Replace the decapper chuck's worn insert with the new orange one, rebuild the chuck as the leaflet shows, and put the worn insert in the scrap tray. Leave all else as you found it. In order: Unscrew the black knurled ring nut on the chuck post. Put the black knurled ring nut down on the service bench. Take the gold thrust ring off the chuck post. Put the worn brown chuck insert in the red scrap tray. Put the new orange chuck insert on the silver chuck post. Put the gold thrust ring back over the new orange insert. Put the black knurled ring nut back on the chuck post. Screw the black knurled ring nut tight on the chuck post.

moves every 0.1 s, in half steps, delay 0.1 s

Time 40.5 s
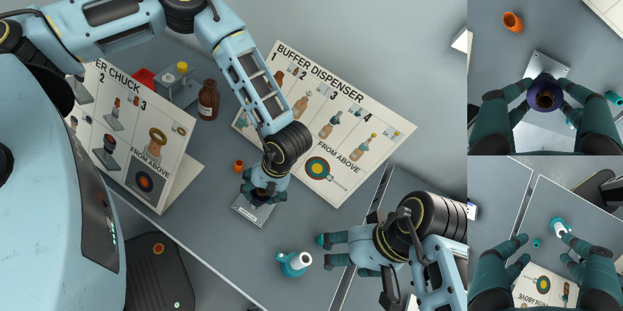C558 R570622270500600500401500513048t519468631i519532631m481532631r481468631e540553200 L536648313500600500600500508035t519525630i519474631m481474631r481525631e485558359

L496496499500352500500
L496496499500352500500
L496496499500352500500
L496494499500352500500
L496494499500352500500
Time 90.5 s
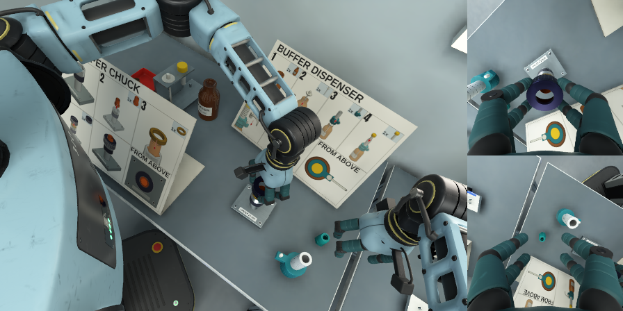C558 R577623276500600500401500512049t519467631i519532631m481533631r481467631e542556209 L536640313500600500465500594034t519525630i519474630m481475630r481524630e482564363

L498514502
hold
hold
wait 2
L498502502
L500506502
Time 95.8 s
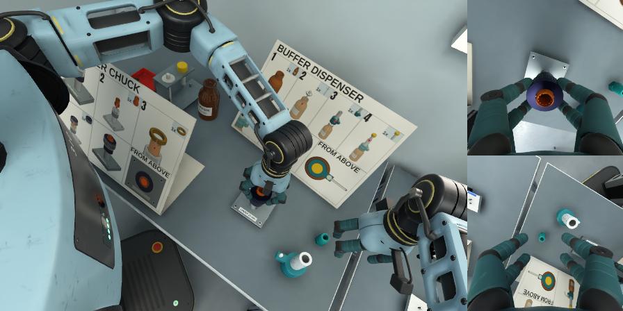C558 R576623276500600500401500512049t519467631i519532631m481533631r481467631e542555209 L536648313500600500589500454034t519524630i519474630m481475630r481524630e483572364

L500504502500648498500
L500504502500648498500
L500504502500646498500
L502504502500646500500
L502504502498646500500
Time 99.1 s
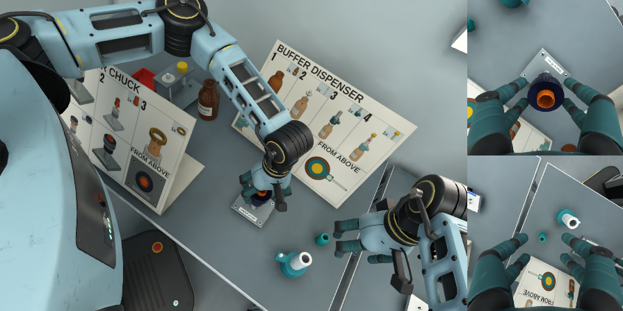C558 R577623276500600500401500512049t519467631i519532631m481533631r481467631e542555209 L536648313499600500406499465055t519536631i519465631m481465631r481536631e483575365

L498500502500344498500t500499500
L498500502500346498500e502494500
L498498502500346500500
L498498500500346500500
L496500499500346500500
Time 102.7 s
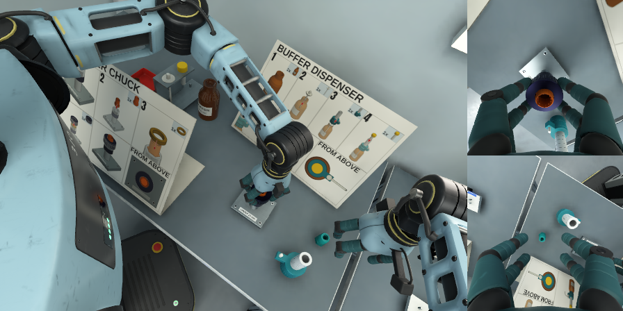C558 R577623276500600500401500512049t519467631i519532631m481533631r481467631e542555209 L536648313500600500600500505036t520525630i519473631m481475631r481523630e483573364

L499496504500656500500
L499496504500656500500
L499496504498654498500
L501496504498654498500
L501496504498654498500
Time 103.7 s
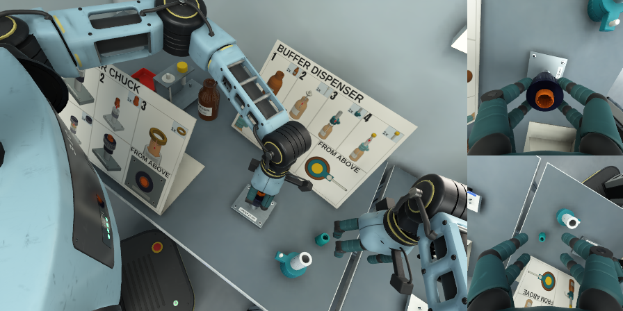C558 R576623276500600500401500512049t519467631i519532631m481533631r481467631e542555209 L536648313500600500443500418036t520525630i519474631m481476631r481524630e483575365

L504496501498656500500
L502496500500654500500
L502496500500654500500
L502496498498654500500
L502496498498646500500
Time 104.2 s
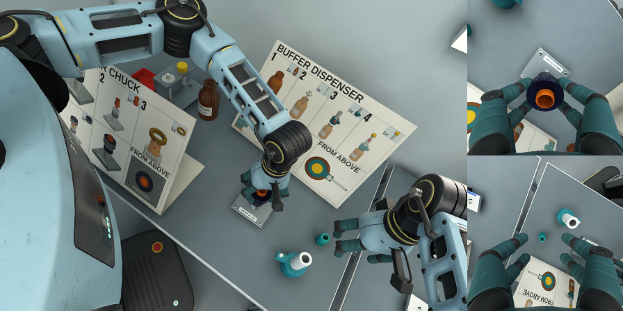C558 R576623276500600500401500512049t519467631i519532631m481533631r481467631e542555209 L536648313499600500401499515036t520526630i519474631m481476630r481524630e483576365

L500496498498606500500
hold
L500496498500520500500
hold
Li501532486m501530487r501470487
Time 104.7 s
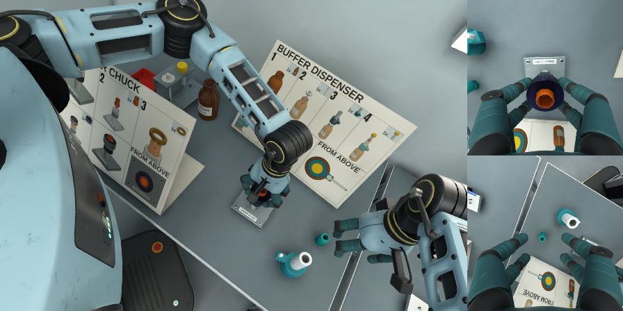C558 R576623276500600500401500512049t519467631i519532631m481533631r481467631e542555209 L536648313499600500419500559036t520526630i519474631m481476630r481524630e483576365

hold
L498498500500500500500
Li501532486m501530487r501470487
Li501532486m501530487r501470487
Li501532486m501530486r501471487
L498498500500500500500i501532486m501530486r501471487
Li501532486m501530486r501471487
Li501532486m501530487r501470487
Li501532486m501530487r501470487
L498498500500498500500t499486496i501524492m501522492r501478492
L498498500500494500500t500496499i500507498m500507498r500494498
L498496500500490500500t500501500i500499500m500499500r500501500
L498496500500484500500t500503500i500496500m500497500r500503500
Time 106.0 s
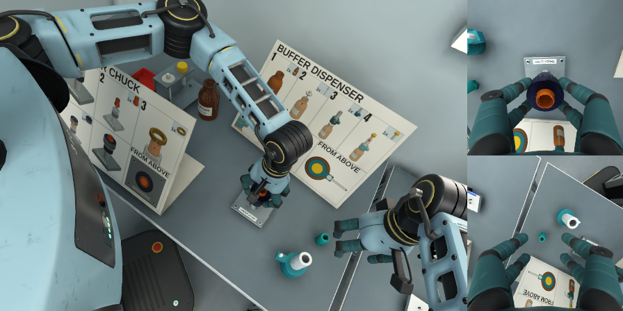C558 R577623276500600500401500512049t519467631i519532631m481533631r481467631e542555209 L536648313499600500418500557039t520527630i519473631m481475630r481526630e483576365

L498494500500470500500t500505500i500495500m500494500r500506500
L498496500500430500500t499507500i500492500m500490500r500509500
L496496499500390500500t499507500i500494500r500509500
L498498502500360500500t499503501m500495501r500505501
L498498502500350498500
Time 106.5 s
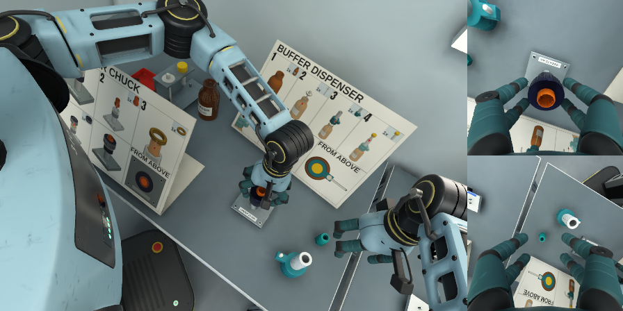C558 R577623276500600500401500512049t519467631i519532631m481533631r481467631e542555209 L536648313499600500400499506054t519536630i519465631m481466631r481535631e483576365

L498500502500346498500
L498500500500346498500
L496500499500346500500i500500501
L496498499500346500500
L496498501500346500500
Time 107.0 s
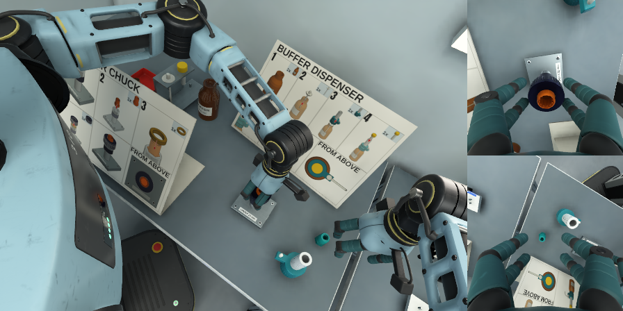C558 R577623276500600500401500512049t519467631i519532631m481533631r481467631e542555209 L536648313500600500450500413054t519535631i519465631m481465631r481535631e482576365

L498498502500346498500e500494500
L498498502500346498500
L498498500500346500500
L496498499500346500500
L498500500500346500500
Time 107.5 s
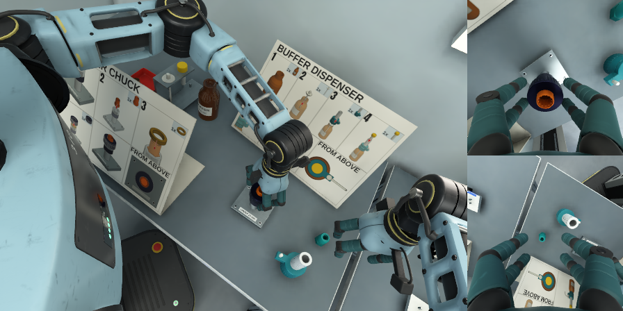C558 R577623276500600500401500512049t519467631i519532631m481533631r481467631e542555209 L536648313500600500556500417054t519535631i519465632m481465631r481535631e482576365

L498500500500346500500
L498500500500346500500
L498498502500344500500
L498498502500344500500
L498498502500346500500e503496496
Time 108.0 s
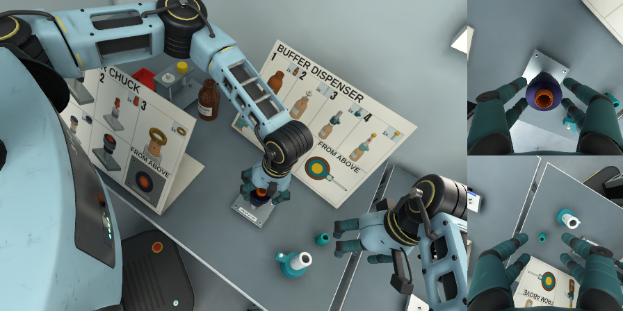C558 R577623276500600500401500512049t519467631i519532631m481533631r481467631e542555209 L536648313500600500599500514054t519535631i519465632m481465631r481535631e482576365

L496500501500346500500
L496500501500346500500
L496500501500346500500
L498498500500346500500
L498498500500356500500
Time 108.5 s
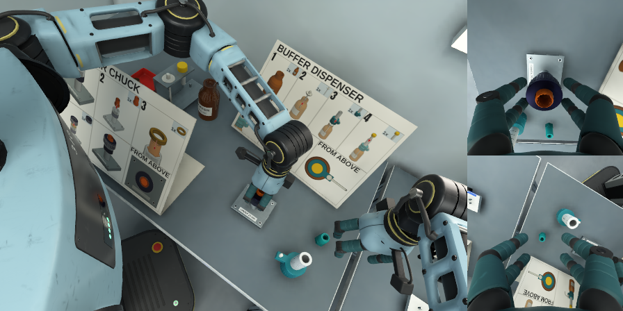C558 R577623276500600500401500512049t519467631i519532631m481533631r481467631e542555209 L536648313500600500531500595054t519535631i519465632m481465631r481535631e483576365

L498498500500400500500
L498500502500448500500
hold
hold
hold
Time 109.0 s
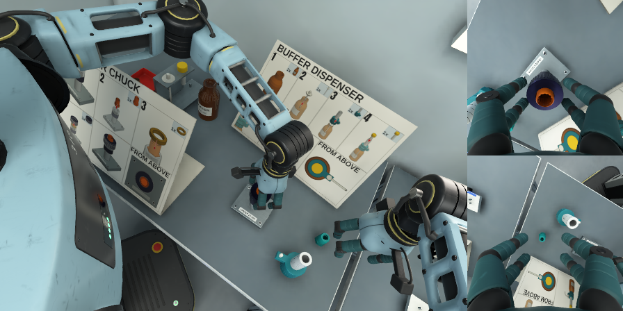C558 R577623276500600500401500512049t519467631i519532631m481533631r481467631e542555209 L536648313500600500488500599054t519535631i519465632m481465631r481535631e483576365

Lt500499500i500501500m500501500r500499500
L498498500500512500500t500488500i500512500m500512500r500488500
L498498500500528500500
L498498500500570500500t500488500i500513500m500512500r500488500
L498498500500610500500t500497499i500506498m500505498r500495498
L498498500500640500500t500489496i500519494m500516494r500485495
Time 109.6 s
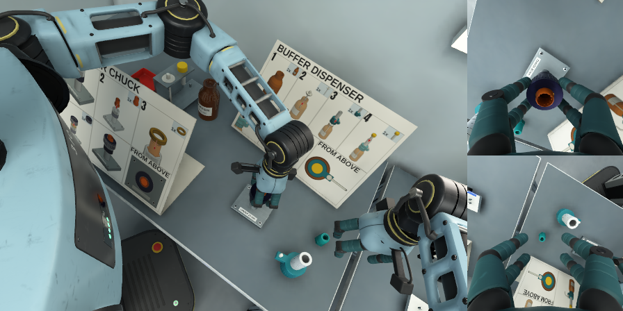C558 R576623276500600500401500512049t519467631i519532631m481533631r481467631e542555209 L536648313500600500520500598040t519527632i519471632m481473632r481526632e483576365

L498500502500650500500t500481492i500531486m500529487r500473488
L498498502500654500500t499477491i500535484m500533485r500469486
L498498502500654500500
L498496502500656500500t499479493m500531486r500471487
L500496502500654500500
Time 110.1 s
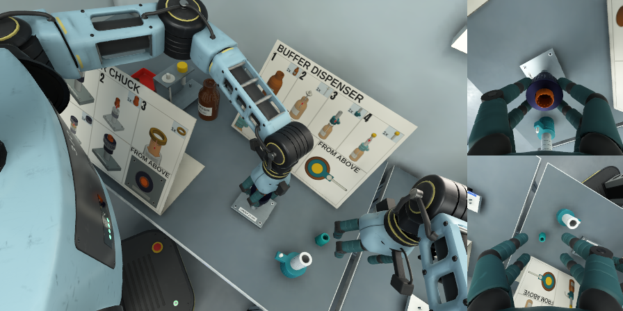C558 R577623276500600500401500512049t519467631i519532631m481533631r481467631e542555209 L536648313499600501596500527036t519525630i519473631m481475631r481523630e483577365

L499496504498654500500e500494500
L499496504498654498500
L501496504498656498500
L501496504500656498500
L501496504500654498500
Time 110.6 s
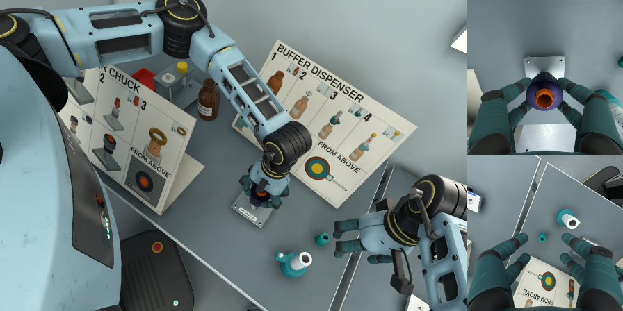C558 R576623276500600500401500512049t519467631i519532631m481533631r481467631e542554209 L536648313500600500566500425036t519525630i519473631m481475631r481523630e483576365

L501496504500654498500
L504496503500654500500
L504496503500654500500
L504496503500654500500
L504496503498654500500
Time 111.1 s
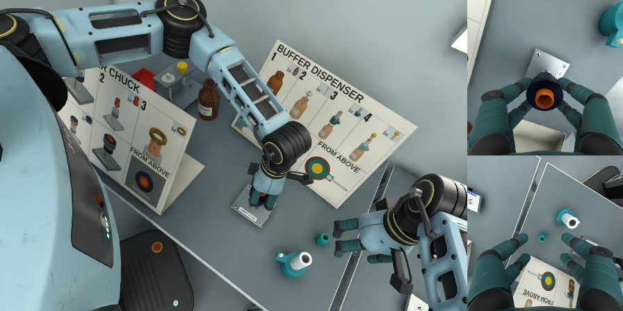C558 R576623276500600500401500512049t519467631i519532631m481533631r481467631e542555209 L536648313500600500462500407036t519525630i519474631m481475630r481524630e482576365

L504496501498656500500
L504496501498656500500
L502496500500654498500
L502496498500654498500
L502496498500654498500
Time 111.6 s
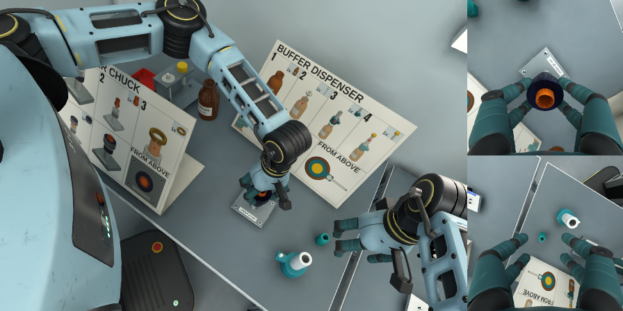C558 R576623276500600500401500512049t519467631i519532631m481533631r481467631e542554209 L536648313500600500400500494036t520526630i519474631m481476630r481524630e482577365

L500496498500646500500
L500496498500606500500
L500496498500558500500
hold
hold
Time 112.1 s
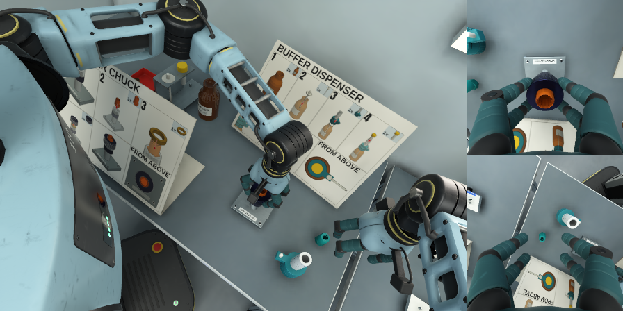C558 R577623276500600500401500512049t519467631i519532631m481533631r481467631e542554209 L536648313499600500419499559036t520526630i519474631m481476630r481524630e482577365

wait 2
L500496498500494500500t499489497i500518495m500516495r500484495
L500496498500490500500t500499500i500499500m500499500r500499500
L500496498500484500500t500502500i500498500m500498500r500502500
L500498498500472498500t500503500i500496500m500496500r500504500
L498498498500434498500t500507500i500493500m500492500r500508500
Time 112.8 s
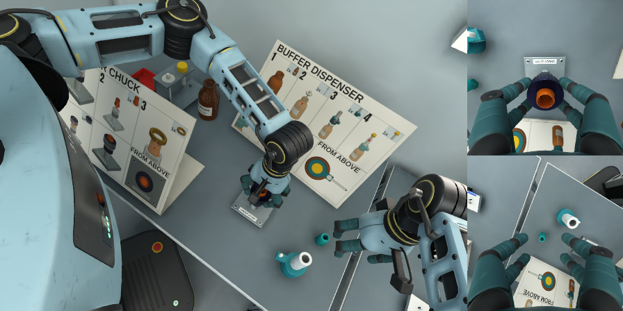C558 R576623276500600500401500512049t519467631i519532631m481533631r481467631e542554209 L536648313499600500416499555041t520529631i519472631m481474630r481526631e483577365

L498500500500394498500t499507500i500492500m500491500r500509500
L496500499498364500500i500495500m500494500r500509500e502498498
L498500502498350500500t499502500r500504500
L498498502500348500500t500499500r500501500
L496498501500346500500
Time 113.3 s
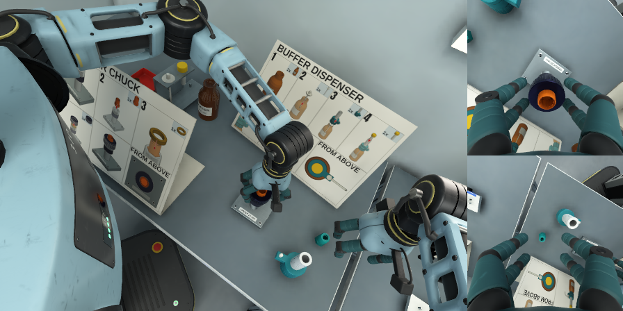C558 R577623276500600500401500512049t519467631i519532631m481533631r481467631e542555209 L537648313500600499403500477055t519536631i519465631m481466630r481536631e483576365

L496498501500346500500r500499500
L496500501500346498500
L498500502500346500500
L498500500500346500500
L498498500500346500500
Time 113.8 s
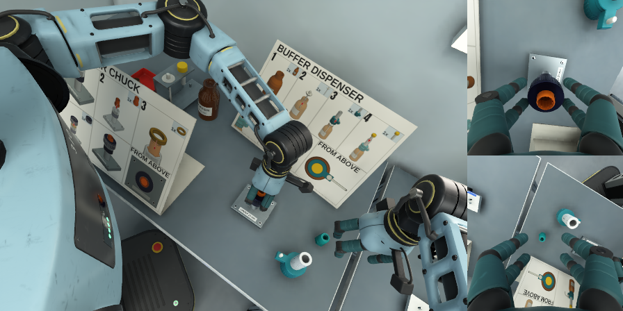C558 R577623276500600500401500512049t519467631i519532631m481533631r481467631e542555209 L537648313500600500478500402053t519535631i519465631m481466630r481535631e482577365

L496498499500348500500
L496498501500348500500
L498498502500346500500e503496496
L498498502500346500500
L498498500502346500500
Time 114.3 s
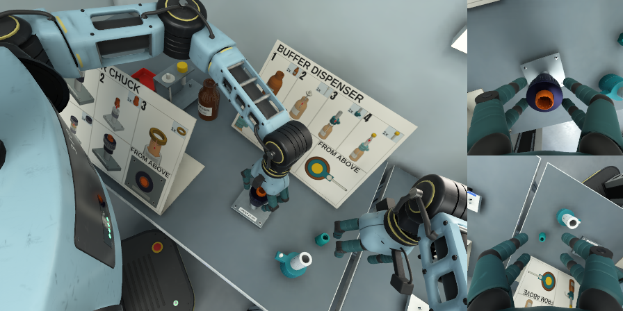C558 R577623276500600500401500512049t519467631i519532631m481533631r481467631e542555209 L537648313500600500577500437053t519535631i519465631m481466630r481535631e482576365

L498500500502346500500
L498500500500346500500
L498500502500346500500
L498498502500346500500
L498498502500348500500
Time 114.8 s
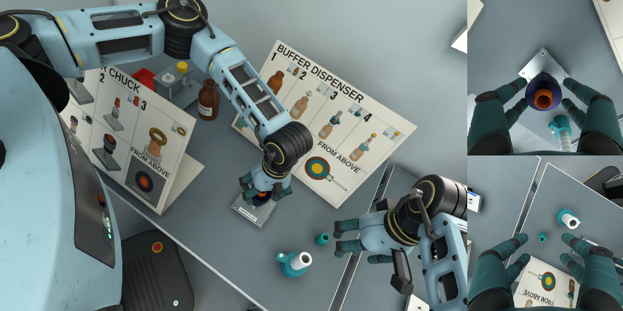C558 R577623276500600500401500512049t519467631i519532631m481533631r481467631e542555209 L537648313500600500591500541053t519535631i519465631m481466630r481535631e483577365

L498498500500348500500e503496496
L496498499500348500500
L496498499500354500500
L496498501500394500500
hold
